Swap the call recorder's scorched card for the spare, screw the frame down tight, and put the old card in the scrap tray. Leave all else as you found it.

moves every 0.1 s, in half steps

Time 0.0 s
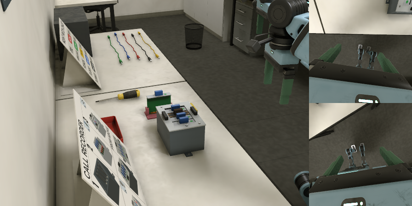C529 R595597545500600501494499600110e615580611 L578606454500600500495500600110e623587403

hold
R500496500 L500496500
R502486499e504486498 L502486499e503486501
R503474501e506472499 L503474501e505472502
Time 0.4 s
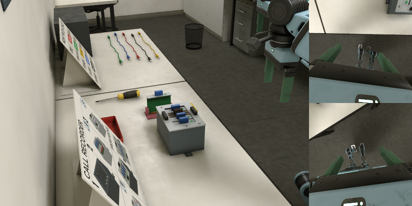C529 R595596545500600501494499600110e615579610 L578605454500600500495500600110e624586403

R503464501e509462501 L503462501e505462502
R500456500e507458497 L500454500e506458504
R500446500e508454492 L500446500e506454508
R500448500501500502500e508454494 L500450500e506454508
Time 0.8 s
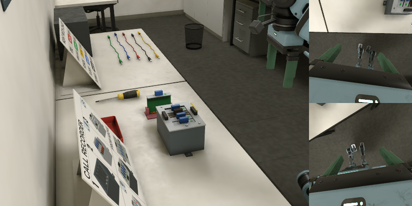C529 R596584546500600501494499600110e617569610 L578593454500600500495500600110e625576404

R502456499e507456497 L500456500501500502500e506458504
R500460500e508460499 L500460500e505460502
R500460500e508460499 L500460500e506460504
R500462500e506462499 L500462500e504460505
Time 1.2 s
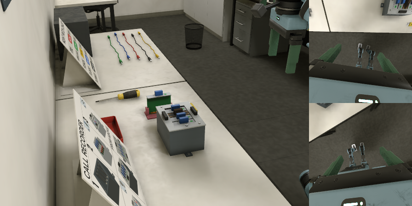C529 R596575545499600501494499600110e619560609 L578584454499600500495500600110e626567405

R500462500e506462499 L500460500e504460505
R500460500e506460498 L500458500e504460505
R500458500e506460499 L500460500e504458505
R500458500e506458499 L500460500e504458505
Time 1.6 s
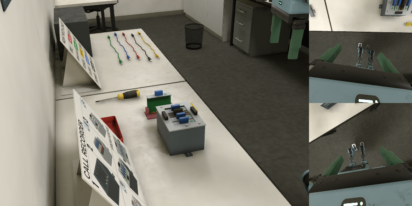C529 R596566546499600501495499600110e620551608 L578575454499600500495500600110e627558406

R500460500e506458499 L500460500e504458505
R500458500e506458498 L500456500e505458507
R499460498e506460498 L500460500e504460505
R497466499e504462500 L498466501e503462503
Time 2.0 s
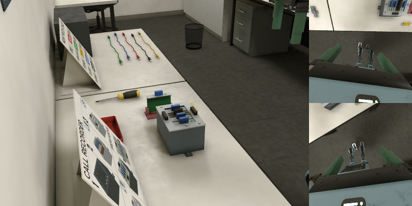C529 R596557545499600501494499600110e622542608 L578565454499600500495500600110e628549407

R497476499e504466505 L496478500e504466500
R496490502499500498500 L496490500499500498500
R496500502 L497502499
R498502501
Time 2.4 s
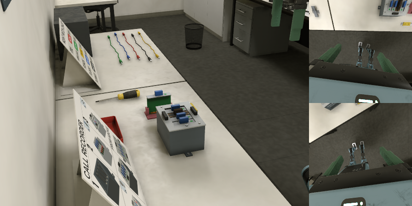C529 R595555546500600500495500600110e622538608 L577564454500600500495500600110e628545408

hold
hold
hold
B502499501
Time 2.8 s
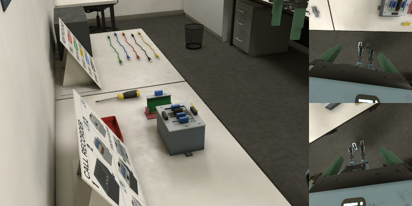C529 R596555545500600500494500600110e622538608 L578564454500600500495500600110e628544408

B509495504
B519490509
B530485514
B540481518
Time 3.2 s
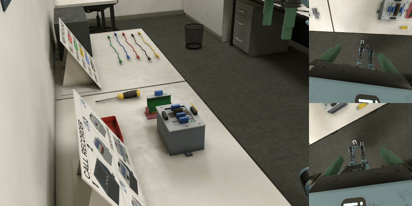C529 R585555546500600500491499600110e612538610 L570564454500600500492500600110e623544409

B548477522
B553474524
B556472526
B558472526
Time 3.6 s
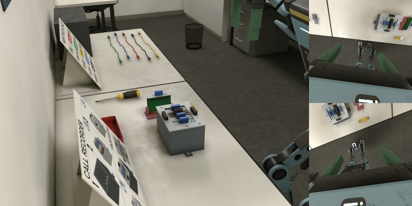C529 R558555548500600500484500599110e581538613 L550564455500600500484500599110e607544414

B556473525
B553475524
B548477522
B540480519
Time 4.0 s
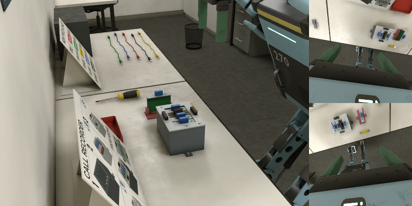C529 R531555547500600500477500597110e550538613 L530564453500600500477500597110e590544417

B531485515
B521490510
R507496497 B511495505
hold
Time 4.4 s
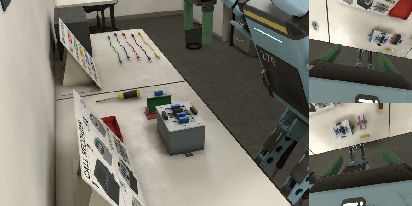C529 R522555546500600500474500597110e536538613 L524564453500600500474500597110e583544418

hold
hold
hold
hold
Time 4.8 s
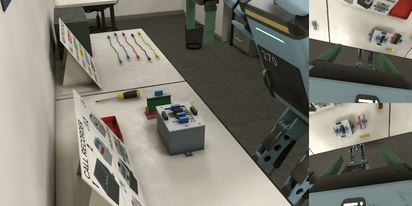C529 R523555546500600500474500597110e537537613 L525564453500600500474500597110e584544418

hold
hold
R500502500500500500460
R492512506500500500460
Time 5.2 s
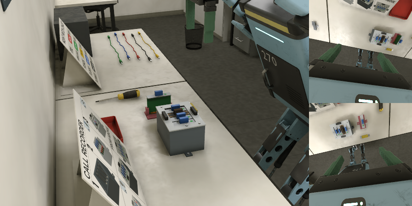C529 R523555546500600500474500597100e536538613 L525564452500600500474500597110e583544418

R482526510500500500460
R471540514500500500463
R465550519
R457560522
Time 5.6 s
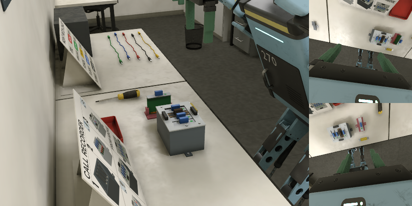C529 R516565550500600500474500597056e534543617 L524564453500600500474500597110e583544418

R454566526e489536531
R454568526
R454568526
R453570527
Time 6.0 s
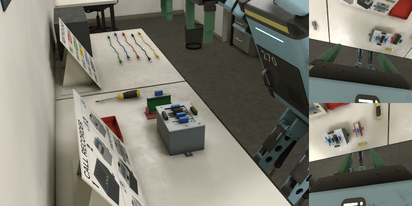C529 R506580556500600500474500597056e531552623 L524564453500600500474500597110e583544418

R453570527
R453570527
R450568526e497532519
R451568527
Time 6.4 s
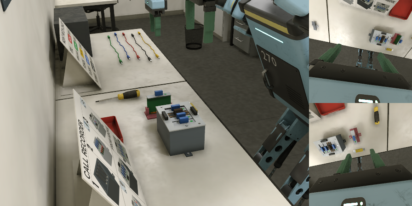C529 R495596561500600500474500597056e529560627 L524564453500600500474500597110e583545418

R453568528
R453566528
R451568527500498500500
R450568526
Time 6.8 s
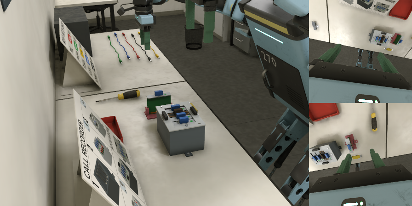C529 R485611568500600500473500596056e528568630 L524564453500600500474500597110e583545418

R451570523e494526502
R451568523
R451566523
R452570525
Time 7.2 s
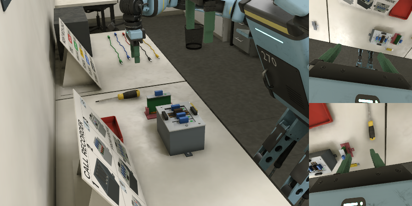C529 R474626573501600500473500596056e526575629 L524564453500600500474500597110e583545418

R453568528
R452570529
R450570526
R451568523
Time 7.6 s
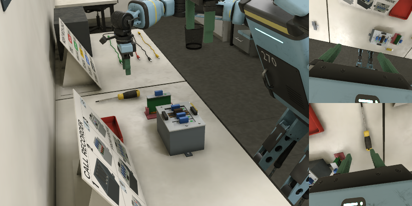C529 R463642579501600500473500596056e524582627 L524564453500600500474500597110e583545418

R452566520
R456562519
R460556519
R468544516
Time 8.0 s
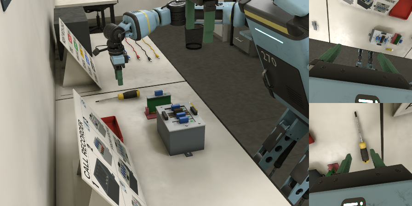C529 R454655584501600500473500596056e521590620 L524564453500600500474500597110e583545418

R479530511
R490514507501500502500
R496504502
hold
hold
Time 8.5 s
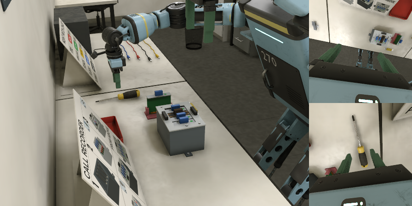C529 R452658585500600501473499596056e521592617 L524564453500600500474500597110e583545418

R502506499
R502514499
R500524500
R502532499
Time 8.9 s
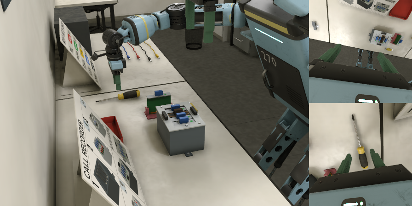C529 R452661585500600501473499596056e521593617 L524564453500600500474500597110e583545418

R502538499
R503538501e500512496
R504538500
R503534501
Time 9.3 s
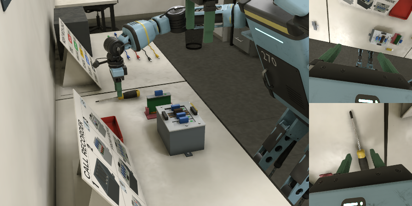C529 R452668585500600501473499596056e521597616 L524564453500600500474500597110e583544418

R503528501
R503520501
hold
R500502500
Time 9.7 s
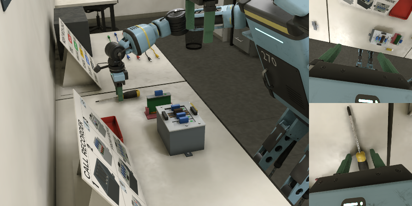C529 R453674585500600501473499596056e521599616 L524564453500600500474500597110e583545418

hold
hold
R500502500
R500504500
R502508499
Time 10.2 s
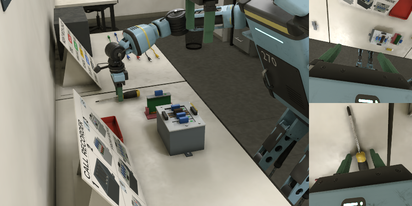C529 R453674585500600501473499596056e521599616 L524564453500600500474500597110e583545418

R503510501
R501510502
R501510502
hold
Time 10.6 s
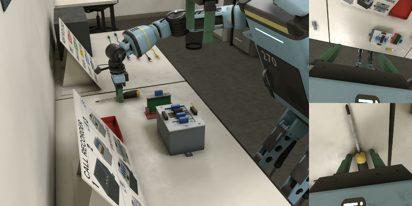C529 R453676585500600500473499596056e521600615 L525564453500600500474500597110e583544418

R500500500
hold
hold
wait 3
R500500500500500500460
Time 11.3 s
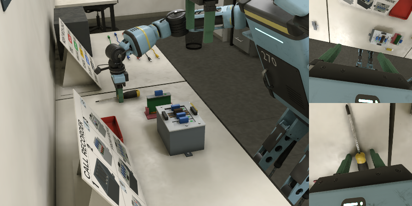C529 R453676585500600501473499596056e521600615 L524564453500600500474500597110e583545418

R500500500500502500460
R500500500500502500460
R500500500500500500460
R500500500500500500472
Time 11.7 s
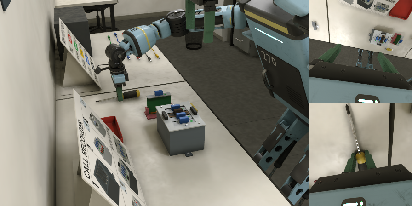C529 R453676585500600501474499597026e521600615 L524564453500600500474500597110e583545418

hold
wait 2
R503484501 L500502504500500500460
R505464502 L499504509500500500460e502492506
R508444503 L498504516500500500460
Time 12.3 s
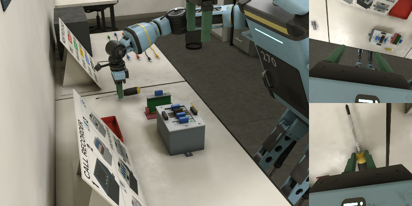C529 R454672585500600501474499597026e521598618 L524564453500600500474500597089e584544419

R510430504 L498504520500500500471e499488509
R512416502 L495506524
R513410501 L495506524
R514410503 L494508526
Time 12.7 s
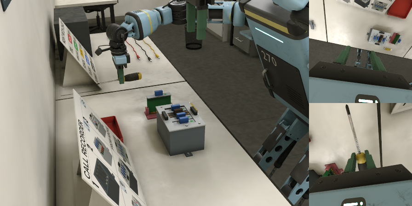C529 R457652586499600501474499597026e523589624 L523566459500600500474500597060e582542421

R513408501 L495506528
R519412494498504494500 L496508526
R527420482493508488500 L496508526
R533440471490514482500 L496508526
